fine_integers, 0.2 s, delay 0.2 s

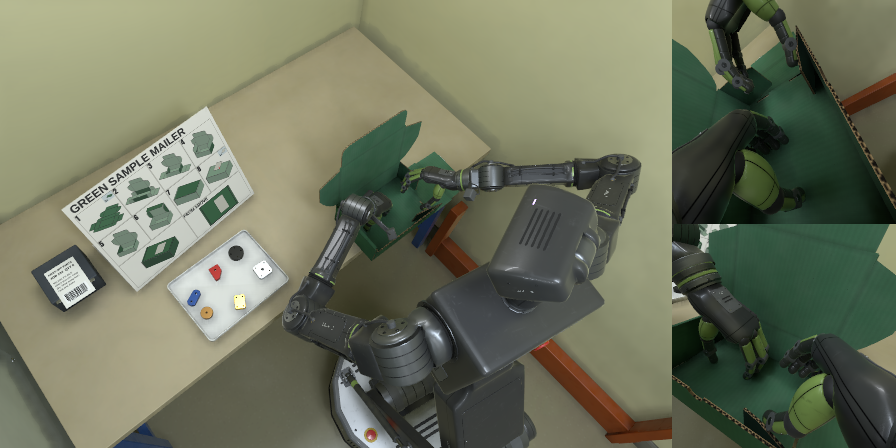R 418 -144 74, 2 50 -87, 90 36 23, 58, tips 15 11 124, 21 84 125, 4 84 126, -13 85 121, -27 87 109. L 426 -29 17, 1 0 -100, -36 93 -1, 58, tips 15 -10 124, 21 -83 126, 4 -83 125, -12 -84 121, -28 -86 109. Base. Camera -32 475 1280, 35 -28 -89, -48 -87 8
41815,-14399,7384,-15051,-23689,-6444,5770,1518,1137,12421,2088,8403,12535,393,8410,12551,-1265,8507,12113,-2716,8716,10948,42627,-2852,1729,-5653,30789,-58,5775,1497,-1020,12437,2118,-8269,12550,440,-8321,12531,-1236,-8373,12147,-2789,-8619,10923,0,0,0

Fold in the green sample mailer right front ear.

41803,-14628,7380,-15331,-23633,-6535,6061,1684,802,12467,2079,8365,12535,390,8395,12548,-1266,8521,12115,-2706,8716,10948,42400,-2318,192,-5663,30851,119,6477,1323,-473,12423,2119,-8341,12560,385,-8431,12605,-1230,-8356,12146,-2786,-8615,10925,-2,-7,0
